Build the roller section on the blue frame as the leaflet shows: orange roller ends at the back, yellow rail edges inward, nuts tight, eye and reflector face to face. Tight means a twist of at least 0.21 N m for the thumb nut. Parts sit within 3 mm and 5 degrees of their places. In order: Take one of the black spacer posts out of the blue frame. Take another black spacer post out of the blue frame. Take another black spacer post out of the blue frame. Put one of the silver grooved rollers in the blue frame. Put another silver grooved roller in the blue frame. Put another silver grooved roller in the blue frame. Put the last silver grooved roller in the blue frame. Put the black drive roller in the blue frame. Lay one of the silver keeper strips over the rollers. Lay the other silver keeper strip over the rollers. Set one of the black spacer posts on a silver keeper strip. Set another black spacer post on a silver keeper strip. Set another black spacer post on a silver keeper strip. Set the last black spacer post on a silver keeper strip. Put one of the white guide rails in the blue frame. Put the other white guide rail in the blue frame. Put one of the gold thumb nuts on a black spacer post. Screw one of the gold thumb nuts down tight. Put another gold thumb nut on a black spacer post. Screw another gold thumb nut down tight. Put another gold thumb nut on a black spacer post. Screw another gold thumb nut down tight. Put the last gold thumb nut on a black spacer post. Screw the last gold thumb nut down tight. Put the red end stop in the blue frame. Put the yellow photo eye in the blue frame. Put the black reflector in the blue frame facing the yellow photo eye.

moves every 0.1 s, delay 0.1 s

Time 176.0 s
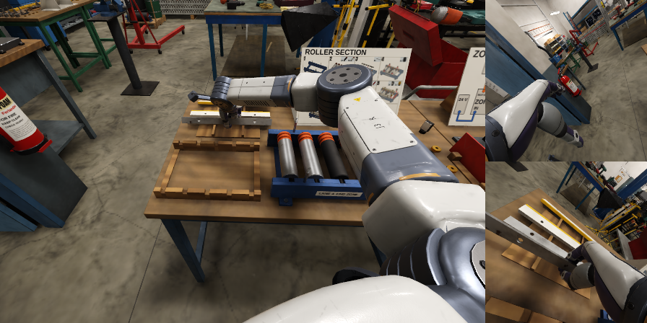C547 R485623417500600500509500600000t516545622i524551625m506550623r490543556l478542551e550553346 L367542273482591538541542419096t515512623i521394624m504394625r487393622l472396602e375551164

hold
R501501499
hold
hold
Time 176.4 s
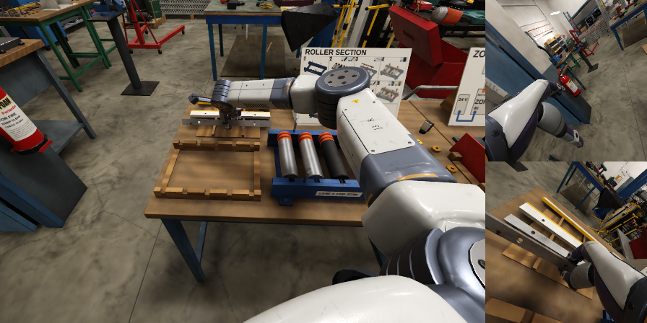C546 R485625417500600500509500600000t516545622i524551625m506550623r490543556l478542551e549554346 L367542273482591538541542419096t515512623i521394624m504394625r487393622l472396602e375551164

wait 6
R499502500
R499505501
R499506501
R500506501
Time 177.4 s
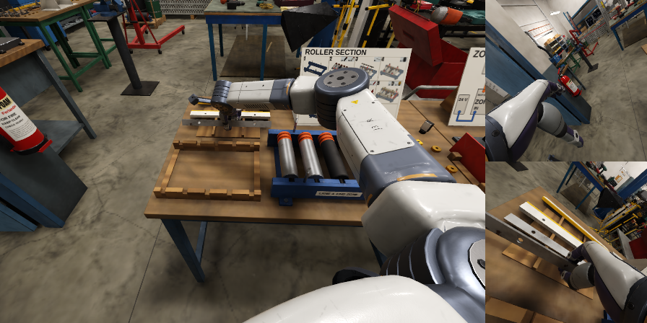C546 R485626417500600500509500600000t516545622i524551625m506550623r490543556l478542551e549555346 L367542273482591538541542419096t515512623i521394624m504394625r487393622l472396602e375551164

R500506500
R501507500
R501506500
R501506500
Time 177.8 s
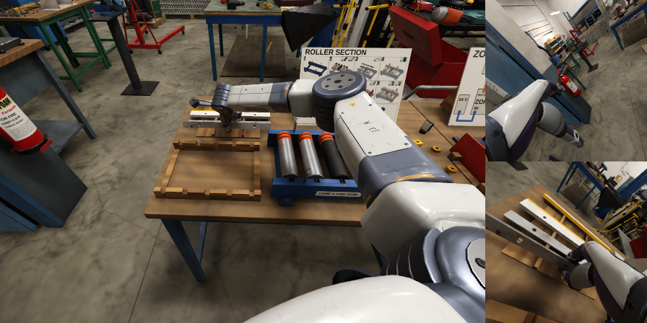C547 R485629417500600500509500600000t516545622i524551625m506550623r490543556l478542551e549556346 L367542273482591538541542419096t515512623i521394624m504394625r487393622l472396602e375551164

hold
hold
hold
R500500499t501509496i498494497m499496498
Rt500503499i499498499m500499499
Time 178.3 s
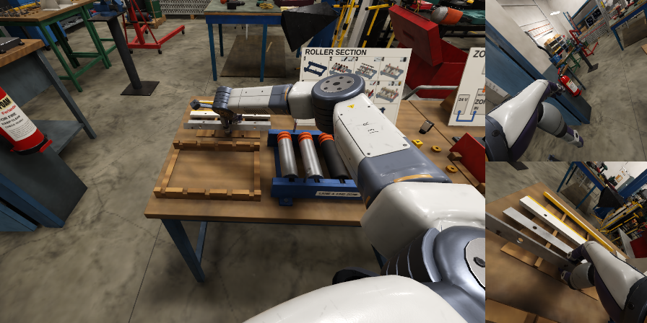C547 R485630417500600500509500600000t516545622i524551625m506550623r490543556l478542551e549557346 L367542273482591538541542419096t515512623i521394624m504394625r487393622l472396602e375551164

R500500500t500499500i500501500m500501500
Rt500498500i500503500m501503500
Rt500499500
hold
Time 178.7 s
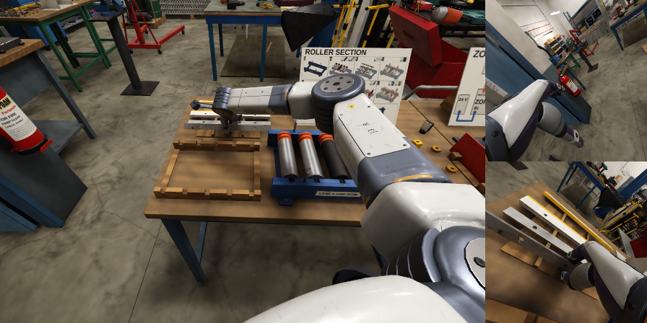C547 R485631417500600500509500600000t516543622i524553625m506552624r490543556l478542551e549557346 L367542273482591538541542419096t515512623i521394624m504394625r487393622l472396602e375551164

Rt500498500i500502500m500502500
Rm500502500
hold
hold
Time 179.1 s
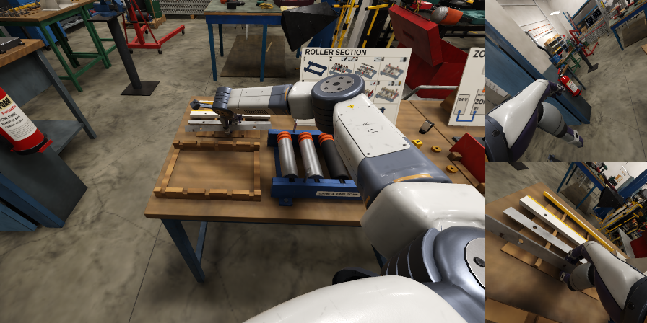C547 R485630417500600500509500600000t516541622i524556625m507555624r490543556l478542551e549557346 L367542273482591538541542419096t515512623i521394624m504394625r487393622l472396602e375551164

Rt500497500i500504500m499505500r500499502l500499501
Rt499494501i500505500m499507500r500497503l500499503
Rt499492502m499505501r501497505l501498506
Rt499494502i500502501m500502501r500499506l501499504
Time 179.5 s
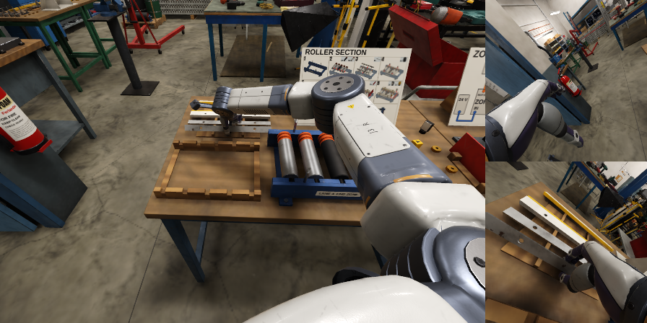C547 R485630417500600500509500600004t516539622i524558625m506558624r490542557l478541551e549557346 L367542273482591538541542419096t515512623i521394624m504394625r487393622l472396602e375551164

Rt500495501i500502501m500502501r500500505
Rr500499503l500500502
Rt500497500i500503500m500503500r500500502
Rr500500502
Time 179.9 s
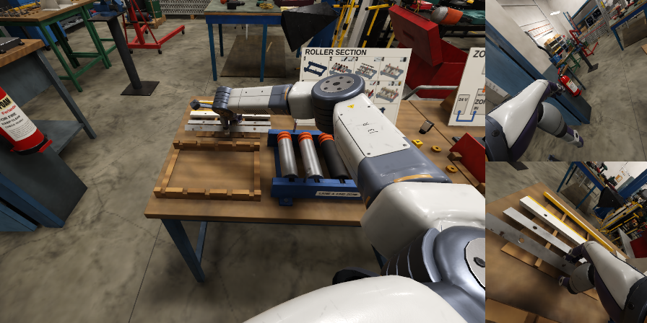C547 R485630417500600500509500600017t515531624i524563626m506563625r490540564l478540556e549557346 L367542273482591538541542419096t515512623i521394624m504394625r487393622l472396602e375551164

Rm500502500l500500502
hold
Rt500498500i499502499m500502500r500500501
Rl501499501
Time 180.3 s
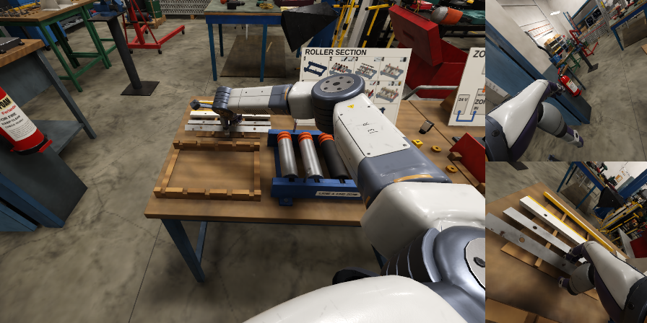C546 R485630417500600500509500600021t515529624i524566626m506565625r490540565l478540559e549557346 L367542273482591538541542419096t515512623i521394624m504394625r487393622l472396602e375551164

Rt500496500i499504500m500503500
hold
Rt500496500i500504500m500504500
Ri501502500
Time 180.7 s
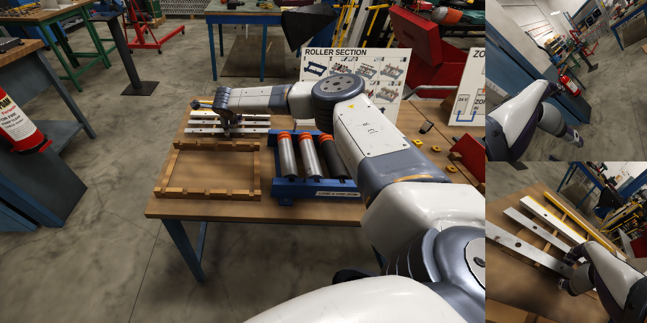C546 R485630417500600500509500600028t515526624i523569625m506568625r490540566l479539559e549557346 L367542273482591538541542419096t515512623i521394624m504394625r487393622l472396602e375551164

Rt500497500i501502500m500504500
hold
Rt500496500i500503500m500503500
hold
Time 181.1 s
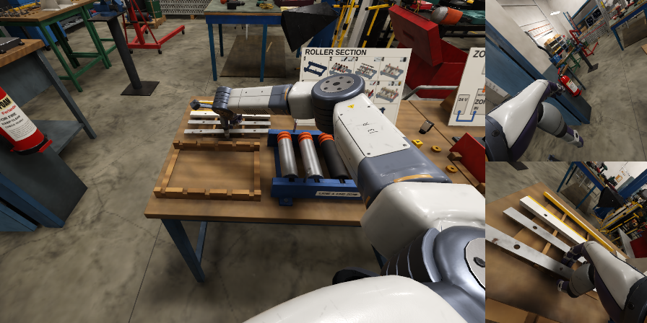C546 R485630417500600500509500600034t515522624i524572625m506572625r490540566l479539560e549557346 L367542273482591538541542419096t515512623i521394624m504394625r487393622l472396602e375551164

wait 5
Rm500501501
Rm500502501
hold
hold
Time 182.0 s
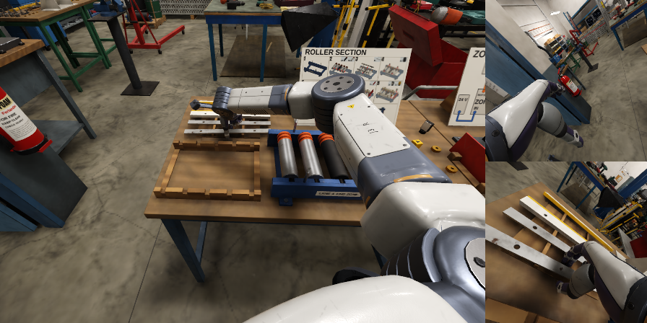C546 R485630417500600501509499600040t515519624i524574625m506574626r490540566l479539560e549557346 L367542273482591538541542419096t515512623i521394624m504394625r487393622l472396602e375551164

R499499501500495500500
R499497501500490500500
R500497501500492500500
Rm500500499
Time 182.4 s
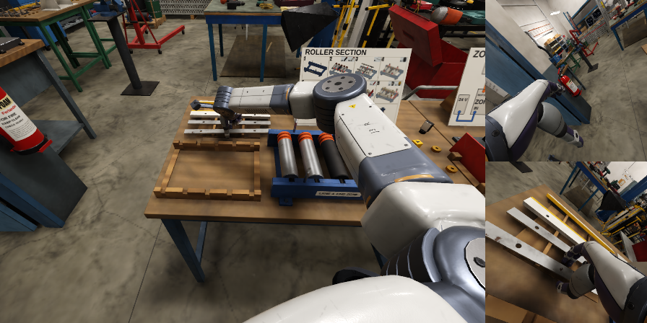C546 R485630417500600501505499600040t515519624i524574625m506575626r490540566l479539560e550557346 L367542273482591538541542419096t515512623i521394624m504394625r487393622l472396602e375551164

hold
hold
Rm500499500
hold
hold
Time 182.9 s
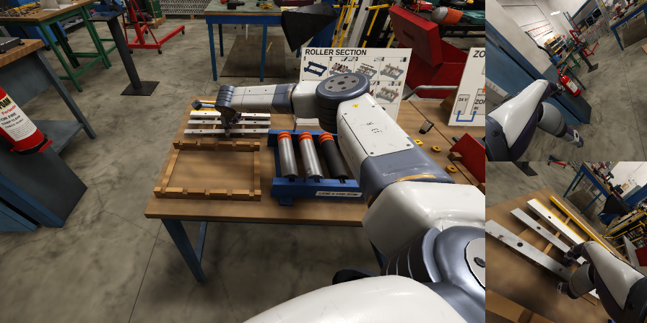C546 R485629418500600501500499600040t515519624i524574625m506575625r490540566l479539560e551557346 L367542273482591538541542419096t515512623i521394624m504394625r487393622l472396602e375551164

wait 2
Rt500510500i500490500m500490500
Rt501503500i500499500m500499500
Rt500502500i500498500m500498500
Rt500504500i500495500m500495500
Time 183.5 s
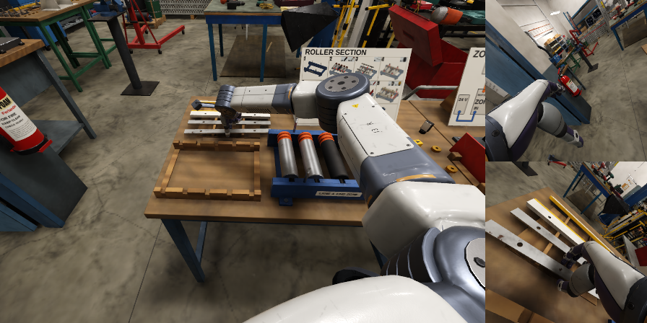C546 R485629418500600501500499600029t515525624i524569625m506568625r490540566l479539560e551557346 L367542273482591538541542419096t515512623i521394624m504394625r487393622l472396602e375551164

Rt500504500i500495500m500495500
Rt500504500i500495500m500495500
Rt500504500i500497500m500497500
Rt500503499m500498499r500500499
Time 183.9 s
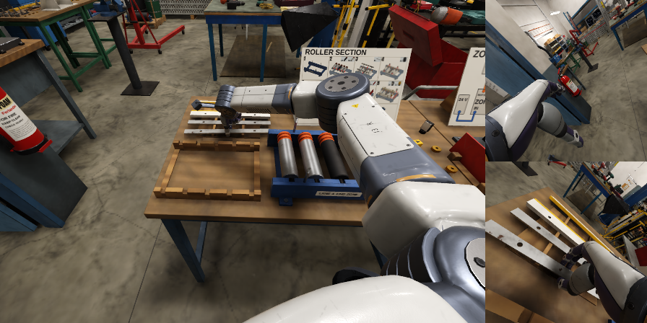C546 R485629418500600501500499600022t515528624i524565625m506565625r490540566l479539560e551557346 L367542273482591538541542419096t515512623i521394624m504394625r487393622l472396602e375551164

Rt501507498i499496499m500496498r500500497l500500498
Rt501509497i499496498m500496498
Rt501510498i499495499m500495499r500500497l501500497
Rr500500497
Rr500500497l501501497
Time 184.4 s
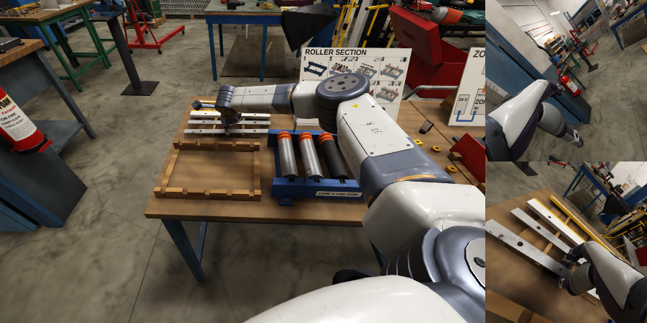C547 R485630418500600501500499600020t515529624i524564625m506564625r490540563l479539557e551557346 L367542273482591538541542419096t515512623i521394624m504394625r487393622l472396602e375551164

Rr500500497
Rr500500497l500500498
Rr500501497l500500498
hold
hold
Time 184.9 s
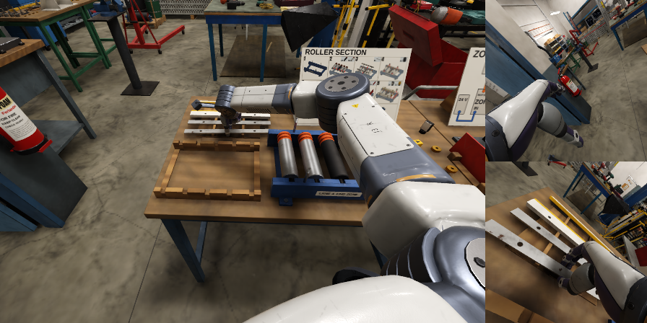C546 R485629418500600501500499600020t515529624i524564626m506564625r490540559l479540554e551557346 L367542273482591538541542419096t515512623i521394624m504394625r487393622l472396602e375551164

Rr500501498l500501498
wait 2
R500498500t500509498r499501499l500501499
R500496500
R499493500
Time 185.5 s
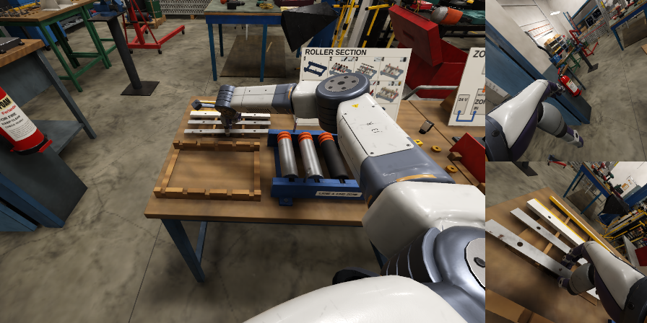C546 R485629418500600501500499600020t515529624i524564626m506564625r490541556l479541551e551557346 L367542273482591538541542419096t515512623i521394624m504394625r487393622l472396602e375551164

R499492500
R499494500
R500496500
hold
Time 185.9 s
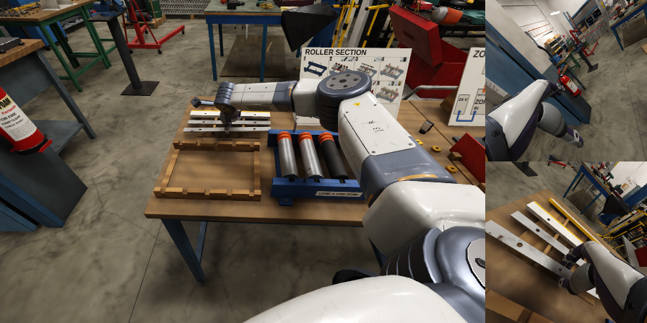C546 R485627418500600501500499600020t515529624i524564626m506564625r490542556l478542551e551556346 L367542273482591538541542419096t515512623i521394624m504394625r487393622l472396602e375551164

hold
hold
hold
hold
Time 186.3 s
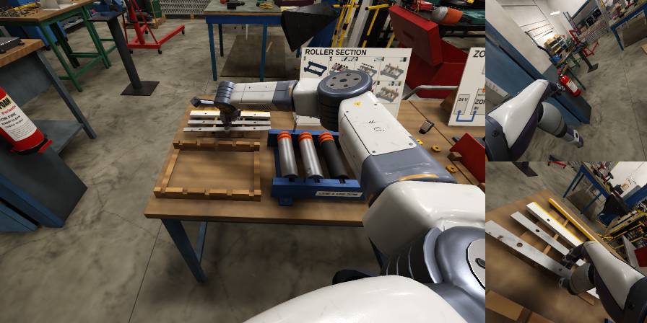C547 R485627418500600500500500600020t515529624i524564626m506564626r490542556l478542551e551556346 L367542273482591538541542419096t515512623i521394624m504394625r487393622l472396602e375551164

hold
hold
hold
hold
hold
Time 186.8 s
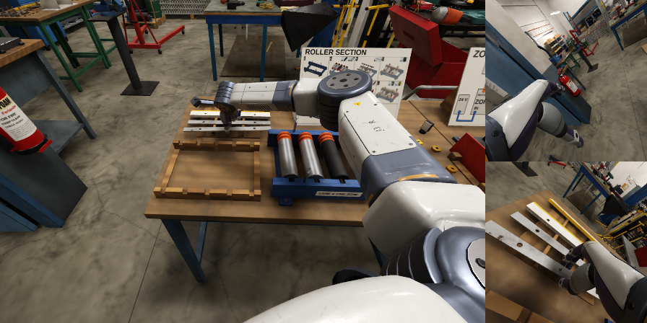C547 R485627418500600501500499600020t515529624i524564626m506564626r490542556l478542551e551556346 L367542273482591538541542419096t515512623i521394624m504394625r487393622l472396602e375551164

hold
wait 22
R501497500
R501493500
R501487500
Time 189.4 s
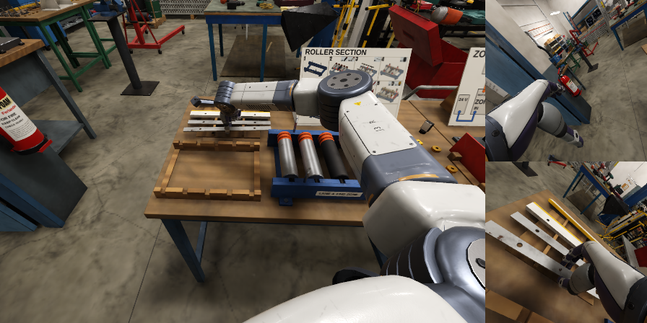C547 R485626418500600501500499600020t515529624i524564626m506564626r490542556l478542551e551556346 L367542273482591538541542419096t515512623i521394624m504394625r487393622l472396602e375551164

R501483500
R502479500
R502476500e504486500
R503471500t501508498i500495498r500501500 Le500500500
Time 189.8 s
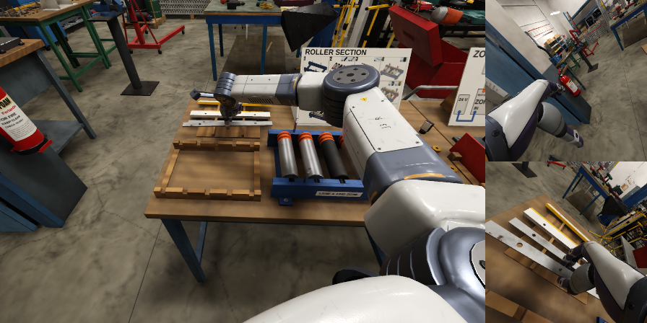C547 R486619418500600501500499600020t515529624i524564626m506564626r490542556l478542551e553553346 L367542273482591538541542419096t515512623i521394624m504394625r487393622l472396602e375551164

R505468499
R510466497e513483498
R516465496499501500500
R524469495
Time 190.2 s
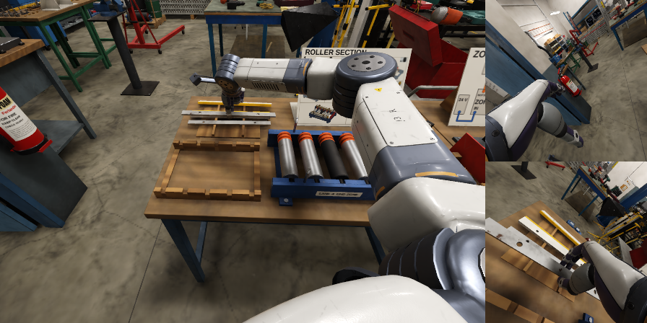C547 R488607417500600501500499600020t515529624i524563625m506564625r490543556l478542551e556547345 L367543273482591538541542419096t515512623i521394624m504394625r487393622l472396602e376551164

R532476494
R536483493
R537491492500501500500
R538495491
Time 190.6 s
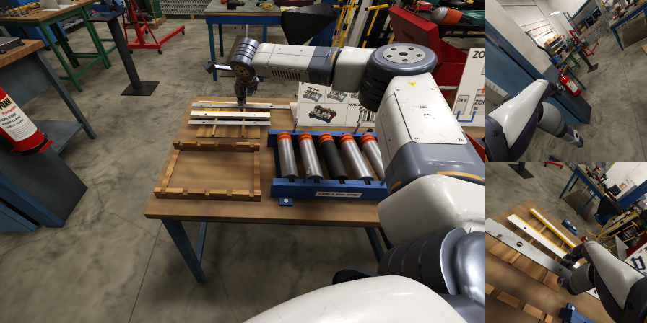C546 R501599415500600500501500600020t515529624i524563625m506564625r490543556l478542551e568543343 L367543273482591538541542419096t515512623i521394624m504394625r487393622l472396602e376551164

R539496491e536498486
R541496491
R541495491
R541494490500501500500
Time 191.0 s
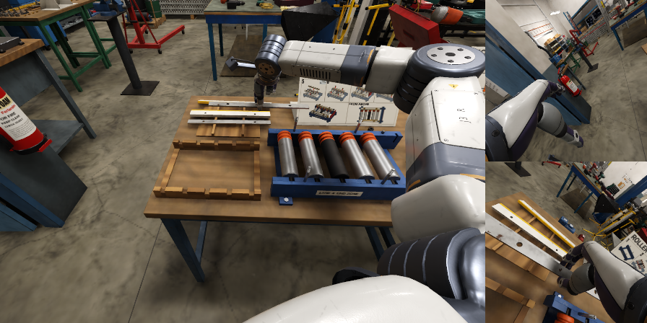C547 R516596411500600500502500600020t515529624i524563625m506564625r490543556l478542551e582541338 L367542273482591538541542419096t515512623i521394624m504394625r487393622l472396602e375551164

R541495490
R540496490
R539497491e530503480
R539498491 Le501497498
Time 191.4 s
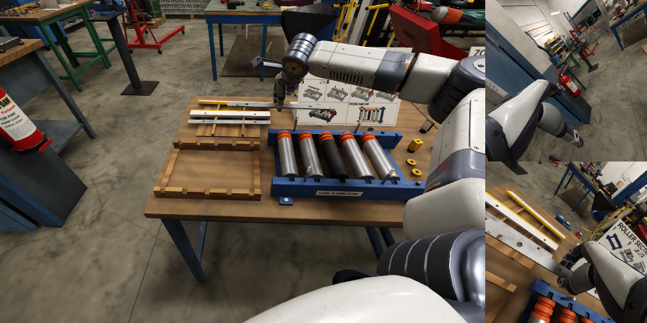C547 R532594407500600501503499600020t515529624i524563625m506564625r490543556l478542551e596543330 L367542273482591538541542419096t515512623i521394624m504394625r487393622l472396602e375551165

R540498491500501500500
R542498491
R542496492t502509498i499496499m499495498
R541496491
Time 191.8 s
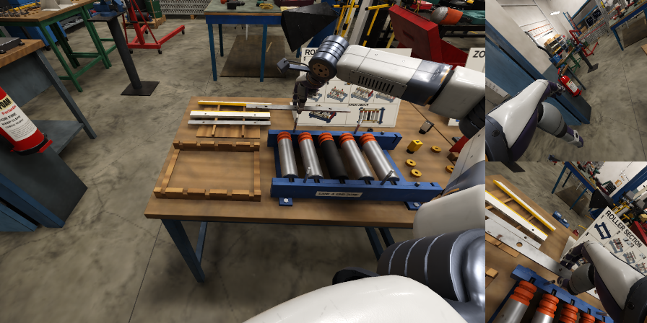C547 R547594404500600501504499600020t515529624i524563625m506564625r490543556l478542551e607547321 L367543273482591538541542419096t515512623i521394624m504394625r487393622l472396602e375551164

R538496490
R535497491500501500500
R531499493
R528503495
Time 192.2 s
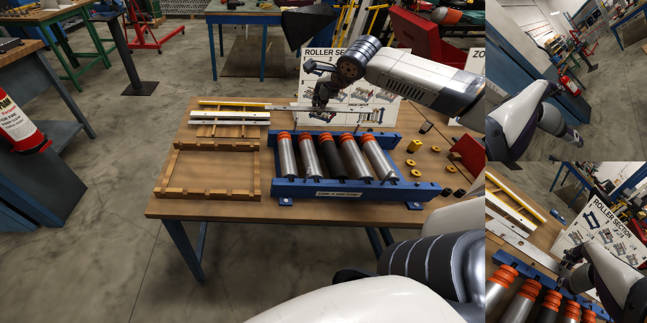C546 R563593400500600501504499600020t516529624i524564625m506563625r490543556l478542551e616550312 L367542273482591538541542419096t515512623i521394624m504394625r487393622l472396602e375551164

R524506496
R517509498
R511509499
R505509500t500509497m500496498
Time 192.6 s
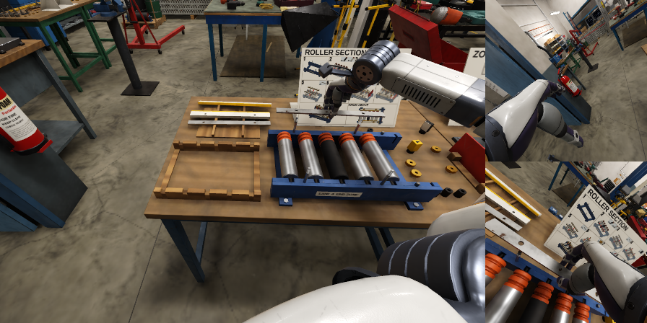C546 R572596399499600501505499600020t516529624i524564625m506563625r490543556l478542551e620552306 L367542273482591538541542419096t515512623i521394624m504394625r487393622l472396602e375551164

R502507500
hold
hold
hold
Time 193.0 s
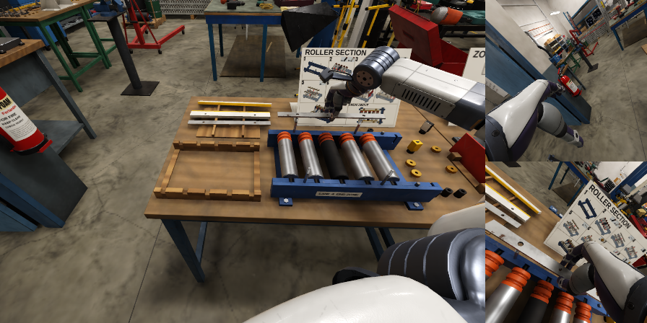C547 R573598399500600501505499600020t516529624i524564625m506563625r490543556l478542551e620553305 L367543273482591538541542419096t515512623i521394624m504394625r487393622l472396602e375551164

hold
hold
Rt499509498
hold
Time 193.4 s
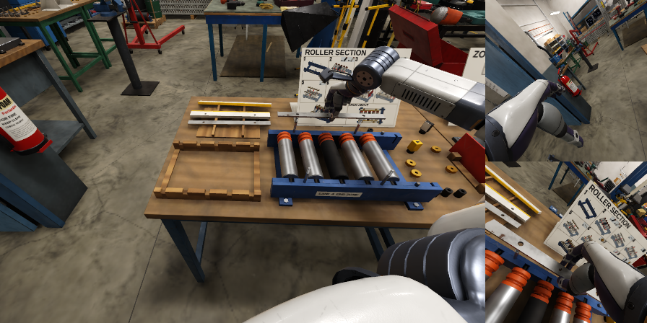C547 R573598399500600501505499600020t516529624i524564625m506563625r490543556l478542551e620553305 L367543273482591538541542419096t515512623i521394624m504394625r487393622l472396602e375551164

hold
R500501500
R500502500
R500503499500499500500
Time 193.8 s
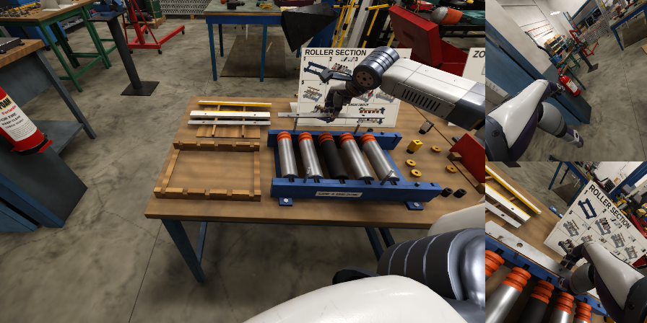C546 R573598399500600501505499600020t514529624i524563625m506564625r490543556l478542551e620553305 L367543273482591538541542419096t515512623i521394624m504394625r487393622l472396602e375551164

R500503499
R500503498500498500500
R500502499
R500502499
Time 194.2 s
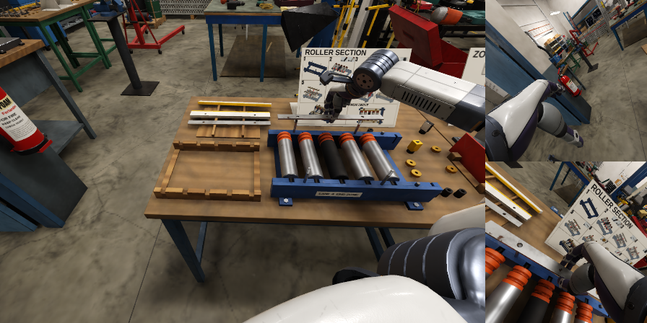C547 R573600398500600501503499600020t514529624i524563625m506564625r490543556l478542551e620553305 L367543273482591538541542419096t515512623i521394624m504394625r487393622l472396602e375551164

hold
R499501500
hold
hold
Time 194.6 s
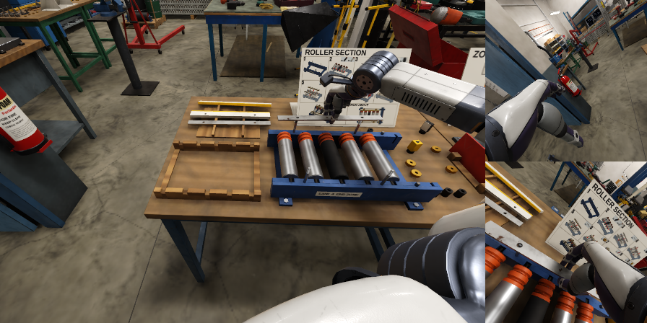C547 R573600398500600501502499600020t514529624i524563625m506564625r490543556l478542551e621553304 L367543273482591538541542419096t515512623i521394624m504394625r487393622l472396602e375551164

hold
hold
R500499500
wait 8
R500500500
hold
R501500501
R500500501500501500500
Rt502509498m500496499
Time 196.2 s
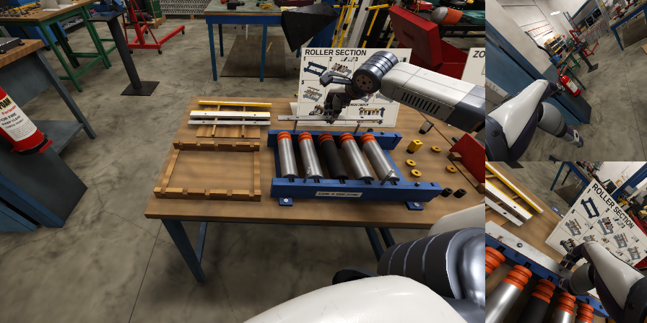C547 R573600398500600501503499600020t514529624i524563625m506564625r490543556l478542551e620553305 L367543273482591538541542419096t515512623i521394624m504394625r487393622l472396602e375551164

R500500500500501500500
R500500500500501500500
hold
R500499500500501500500
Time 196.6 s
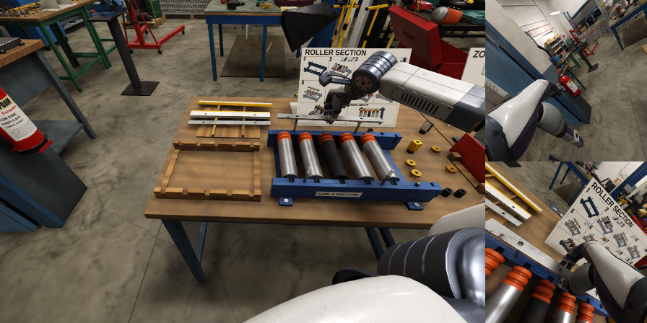C547 R573600399499600501504499600020t515529624i524564625m506564625r490543556l478542551e620553305 L367543273482591538541542419096t515512623i521394624m504394625r487393622l472396602e375551164

hold
hold
hold
hold
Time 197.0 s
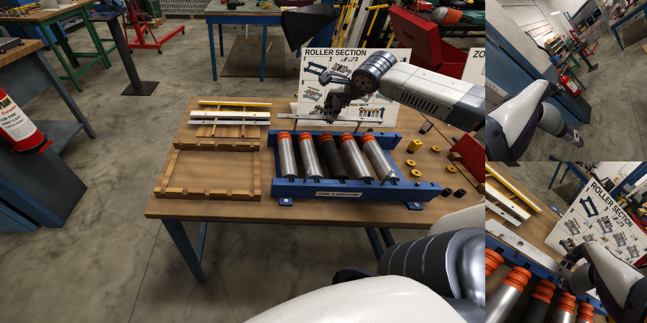C547 R573600399499600501505499600020t515529624i524564625m506564625r490543556l478542551e620553305 L367543273482591538541542419096t515512623i521394624m504394625r487393622l472396602e375551164

hold
hold
hold
hold
